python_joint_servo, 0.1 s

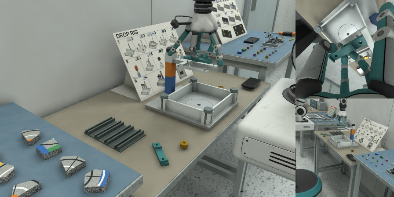R joints 24 6 121 0 54 65, 445 -173 217, -1 0 -100, 2 -100 0, 22, tips 0 -19 146, 100 -33 140, 12 15 146, -11 15 146, -89 -29 145. Torso joints 626. Base. Camera 36 642 471, 56 -71 -42, -79 -62 0
arm.servo_j([0.424, 0.106, 2.106, -0.002, 0.936, 1.131])
arm.gripper.move(0.022)
arm.move_thumb(0.000, -0.019, 0.146)
arm.move_index(0.100, -0.033, 0.140)
arm.move_middle(0.012, 0.015, 0.146)
arm.move_ring(-0.011, 0.015, 0.146)
arm.move_little(-0.089, -0.029, 0.145)
torso.move(0.626)
base.move(0.000, 0.000, 0.000)

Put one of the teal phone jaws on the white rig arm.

arm.servo_j([0.425, 0.112, 2.108, 0.001, 0.934, 1.128])
arm.gripper.move(0.007)
arm.move_thumb(0.000, -0.012, 0.143)
arm.move_index(0.101, -0.033, 0.140)
arm.move_middle(0.012, 0.010, 0.144)
arm.move_ring(-0.011, 0.010, 0.144)
